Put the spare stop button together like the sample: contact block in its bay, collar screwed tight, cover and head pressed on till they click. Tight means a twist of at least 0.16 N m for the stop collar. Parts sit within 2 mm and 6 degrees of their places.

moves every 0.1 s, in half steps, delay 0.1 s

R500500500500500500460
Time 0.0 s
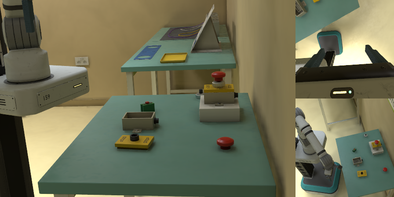C515 R419518481500600500452500412110e396427565

R507500507500502500460
R518500517500504500460
R532502531500508500462
R548508547500510500500
R565518568500512500500
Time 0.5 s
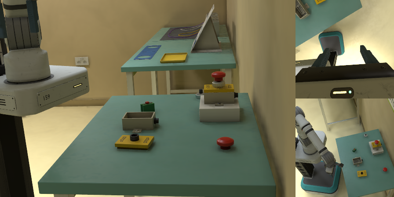C515 R426519487500600500447500415073e397427569

R581526584500514500500
R585536589501516498500
R583544587501514498500
R581552584501514498500
R582558582501514498500
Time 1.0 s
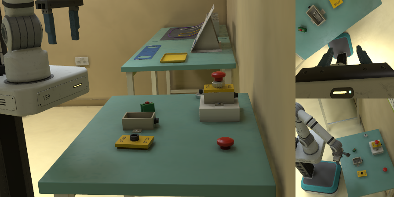C515 R448529510500600500436500423062e399426575

R582562579501514498500
R580564578501514498500
R580570578501516498500
R581576576501516498500
R579582572501514498500
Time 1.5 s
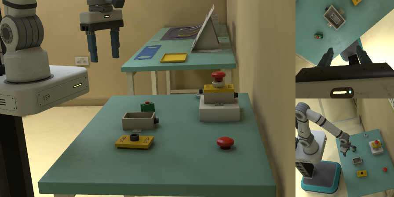C515 R469547531500600500426500433062e412428572

R576584570501514498500
R571586567501514498500
R565588561501514498500
R556582550501514498500
R541570540501514498500
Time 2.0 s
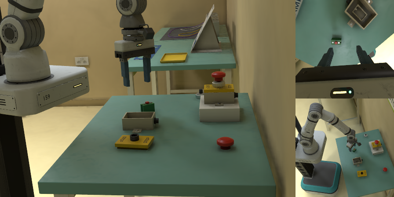C515 R487570548500600500418500443062e435437569

R524552528501512498500
R513534516501508498500
R507518507
hold
hold
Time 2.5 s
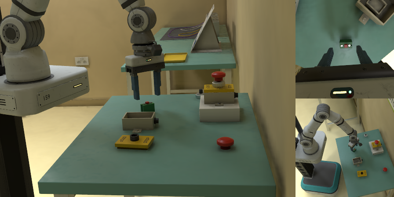C515 R491578552500600500415500448062e443442568

R498502499500502500500
R498510496500508500500
R496518492500512500500
R497528491500510500500
R497532493500506500460
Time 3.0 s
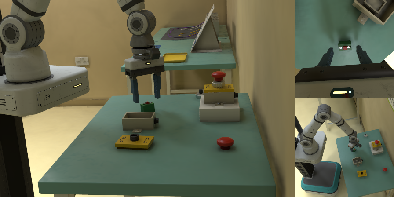C515 R490582551500600500411501454062e445444567

R499526497500502500460
R502516501500500500460
R502506501500500500460
R500502500500500500460
R500500500500500500462
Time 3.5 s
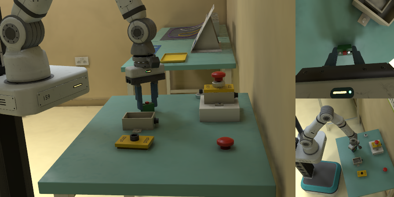C515 R491586551500600500411500455037e448446565

hold
R500500500
hold
R500498500498496499500
R498494499498482499500
R498486499500464500500
R498476496500438500500
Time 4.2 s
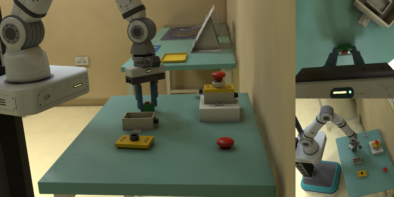C515 R490585551501600500415500447037e447445566

R499468490500414500500
R497464476500402500500
R494466462499400502500
R492472454499398502500
R493478449500398500500
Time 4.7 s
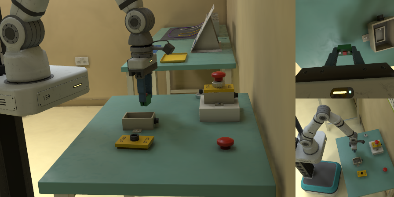C515 R489577544500600500482500402037e441441564

R492484447500398500500
R491488446500398500500
R489492444499398502500
R490496443498398499500
R489500444498400499500
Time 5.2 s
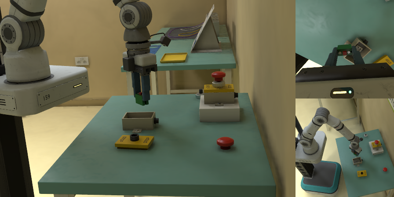C515 R487573529500600501570501428037e438442558

R490506447500406500500
R491518463500430500500
R497526479498456499500
R498528492497478501500
R499524497
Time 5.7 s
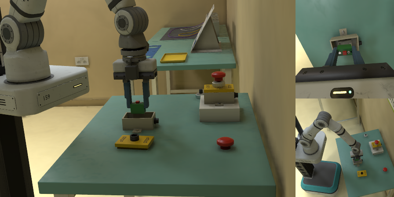C515 R485577519500600500599500485037e440445552

R502518501500500500500
R502510501
R499504502
hold
R500500500
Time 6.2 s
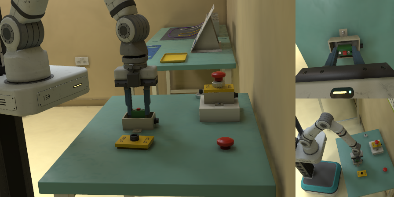C515 R485581519500600500599500486037e442447551

hold
hold
R500504500510500492500
R501506498518500488500
R501506496514500490500
R501506498
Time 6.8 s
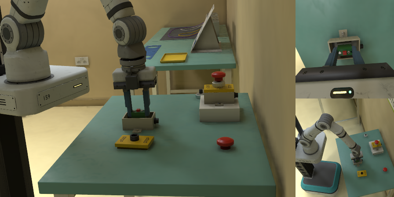C515 R486582518505600508599496486037e441448547

R498502499
R495500497499500502500
R496504499490500508500
R499506502482500512500
R502508501486500510500
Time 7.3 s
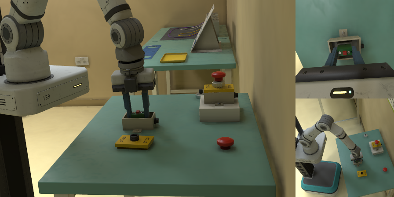C515 R485583519503600504599498486037e442448549

R500508500
R500508500
R500508500
hold
R500502500
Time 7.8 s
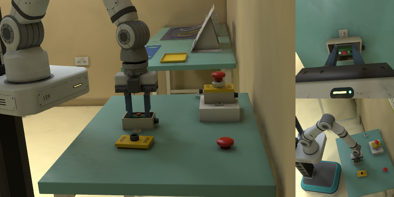C515 R485585519500600500599500486037e444449549

hold
hold
R500502500500500500514
R500502500500500500509
hold
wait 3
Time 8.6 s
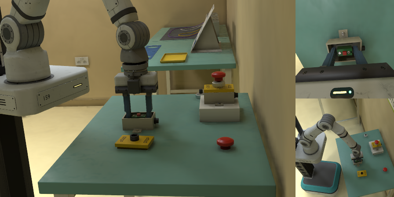C515 R485585519500600500599500486046e444449549

R500494500
R498486499
R499472497500510500500
R499456494500526500500
R500454476500548500536
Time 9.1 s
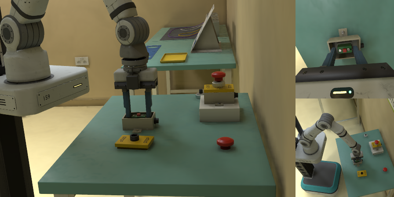C515 R485580518500600500597500477046e441446551

R498466446500572500500
R498482424500588500500
R498494417500594500500
R498498417500596500500
R498504417500596500500
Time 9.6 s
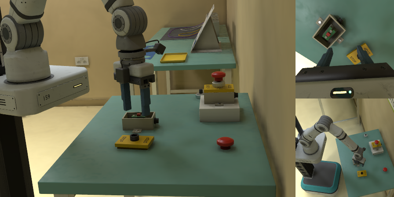C515 R485575500500600501552500415074e438448543

R497510426500596500500
R496514442500594500500
R497514462499578502500
R498512477499552502500
R498510489498528499500
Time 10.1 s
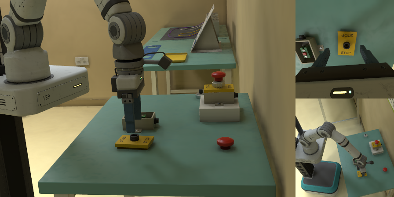C515 R484578486500600501480501402082e439455534

R499502494498512499500
hold
R502500501
hold
hold
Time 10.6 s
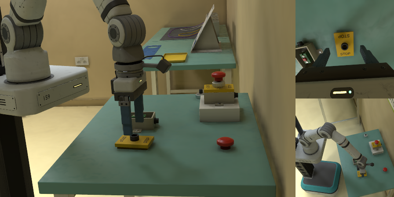C515 R484579485500600500475500403082e439455534

R497510501
R496522502
R496534502
R497538501500500500460
R498530499500500500460
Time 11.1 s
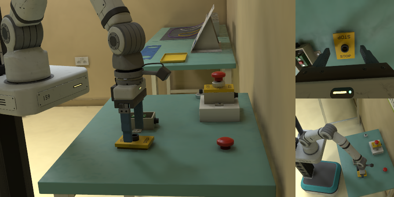C515 R483585486500600500475500403082e441458532

R500520500500500500460
R500508500
R500502500500500500460
R500500500500500500460
R500500500500500500490
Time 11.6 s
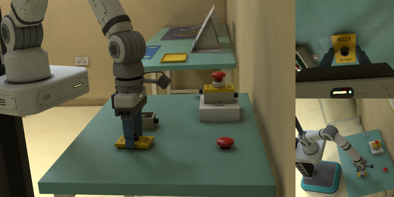C515 R483588486500600500475500403057e442460531

R500500500500500500490
R500500500500500500490
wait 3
R501488503
R501474506500498500500
R502460523500496500500
R503454543500494500500
R505456568500492500500
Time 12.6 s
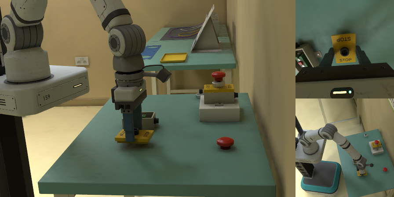C515 R484582489500600500477500403057e440454536

R505466590500492500500
R505478600500494500500
R504488594502494501500
R502498579503492499500
R500506560503494499500
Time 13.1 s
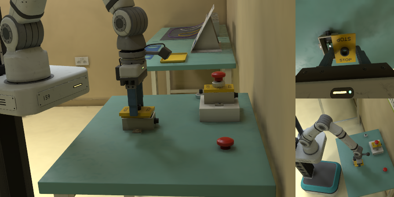C515 R485575512500600500484500401057e438445550

R500512536500496500500
R502514516
hold
R499502502
hold
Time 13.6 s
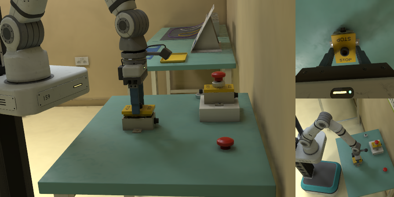C515 R485578519500600500486500401057e440445552

hold
R500502500505498496500
R502504501509498494500
R502506501506500494500
R502506501
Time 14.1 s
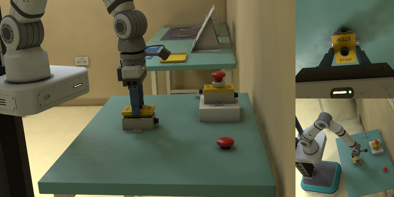C515 R485578519503600504487504401057e439445550

R498504499
R493502496
R495504497495500504500
R498506499493500507500
R501506498494500506500
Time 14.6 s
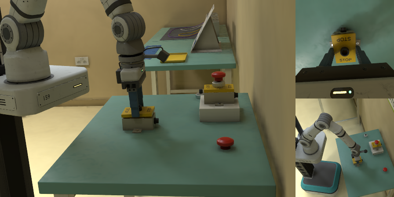C515 R485580519502600502487502401057e440446550

R503506499
hold
hold
R500500500
hold
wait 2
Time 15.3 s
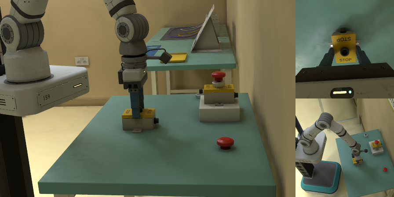C515 R485580519500600500487500401057e441446551

R500500500500500500514
R500500500500500500513
hold
hold
R500494500
R499482502
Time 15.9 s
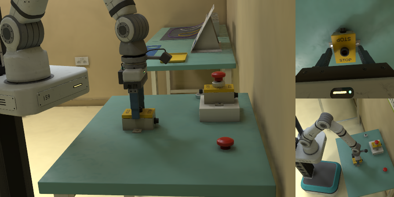C515 R485580519500600500487500401070e441446551

R504468508500498500490
R519458525
R539456546500498500500
R557462570500494500500
R570474586500494500500
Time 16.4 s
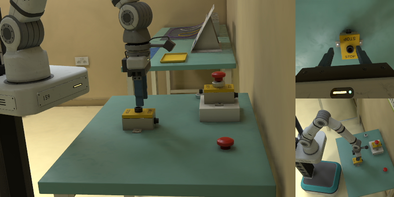C515 R491571526500600500488500401060e439442559

R577484593500494500500
R578494596502492501500
R578500599503492499500
R580506600501492498500
R577510597500494500500
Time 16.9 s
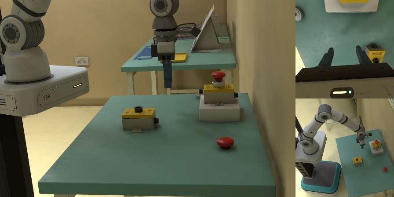C515 R511568552500600500495500400060e449445571

R573514595500494500500
R571520591501492498500
R567526583501492498500
R554530567501494498500
R540528548501494498500
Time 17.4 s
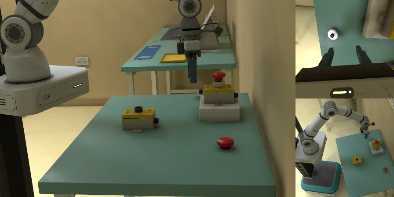C515 R530573576500600500502500400060e462455582

R523522530
R512516515
R506508506500498500500
hold
hold
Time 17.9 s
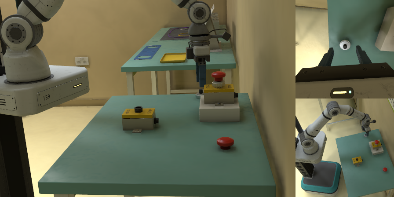C515 R535578582500600500505500400060e465458584

hold
hold
R498512499
R497526498
R497540498
R498544499501500498460
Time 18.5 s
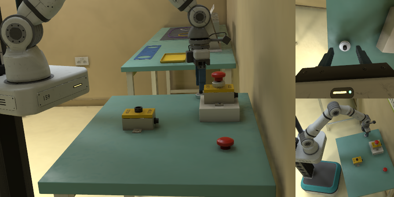C515 R535583582500600500505500400060e467461584

R500536500500500500460
R500522500500500500460
R500510500500500500460
R498502499500500500460
R500498500500500500464
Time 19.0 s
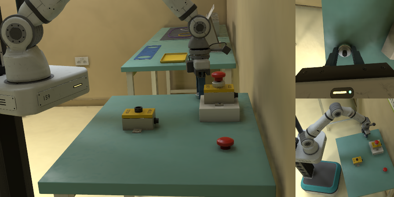C515 R534589581500600500505500400035e470464584

hold
hold
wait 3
R498486499500488500500
R493470496500472500500
R483454482500452500500
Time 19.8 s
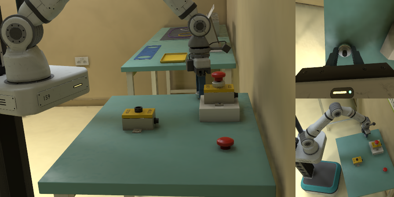C515 R534586581500600500515500401035e468462584

R470444463500434500500
R451442436500426500500
R433446417500424500500
R425460404500422500500
R424472401499422502500
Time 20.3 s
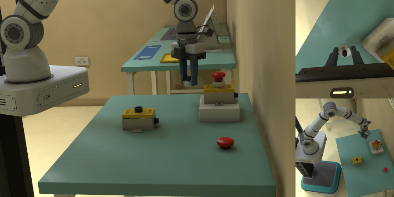C515 R520572563501600501573500432035e454449575

R422484402499422502500
R420490400499422502500
R421494403499422502500
R424498405499422502500
R426506409499422502500
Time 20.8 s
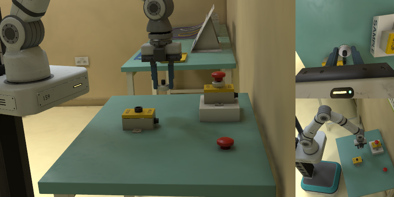C515 R500569536500600501600500498035e442443563

R429512412498422499500
R442516425498424499500
R456516444499428502500
R475516466499446502500
R487516484500468500500
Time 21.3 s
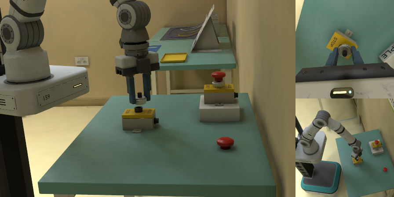C515 R486573519499600500581500558035e438443553

R495510497500484500500
hold
R500500500
hold
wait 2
R502500501
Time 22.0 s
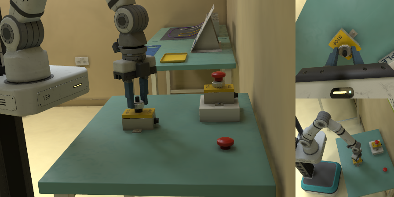C515 R486575518499600500577500564035e438444553

R502504501
R502508501
R502510501
R502510501
R499510502
R500510500
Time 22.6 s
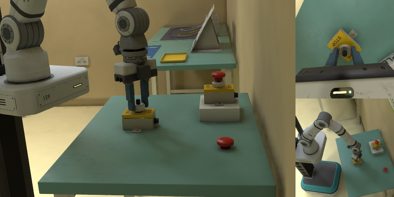C515 R486577519499600500577500564035e440445552

R500510500
R500500500
hold
hold
hold
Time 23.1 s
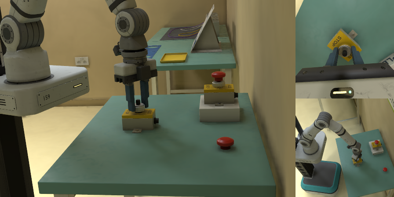C515 R486577519499600500577500564035e439445552

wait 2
R500502500500528500500
R500504500500558500500
R500504500500584500500
R500504500500602500500
R500504500500610500500
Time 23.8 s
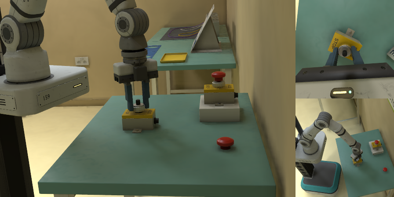C515 R486577519500600500598500522035e439445552

R500504500500612500500
R500504500500612500500
R499504502500612500500
R499504502500612500500
R499504502500612500500
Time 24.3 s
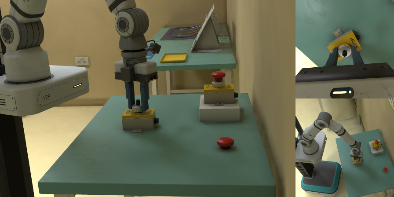C515 R485577519500600500569500428035e439445552

R499502502500612500500
R499502502500612500500
R499502502500612500500
R499502502500612500500
R499502502500612500500
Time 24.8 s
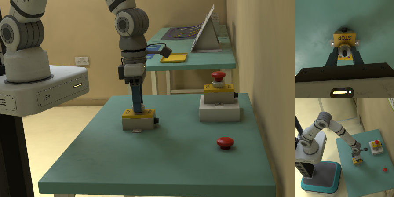C515 R485577519500600500473500404035e439445552

R499502502500612500500
R499502502500612500500
R499502502500612500500
R501502503501612498500
R501502503501612498500
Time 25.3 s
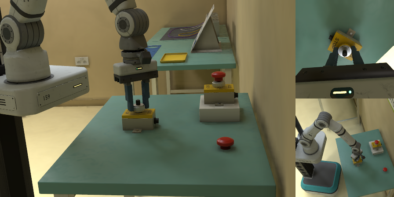C515 R486577520500600499403500474035e439445552

R499502502500612500500
R499502502500610500500
R499502502501610498500
R499502502501612498500
R499502502500612500500
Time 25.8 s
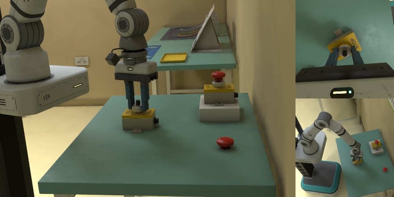C515 R486577519500600499428501569035e439445552

R500502500500612500500
R500502500500612500500
R500504500500606500515
R500504500500582500508
R500504500500552500500
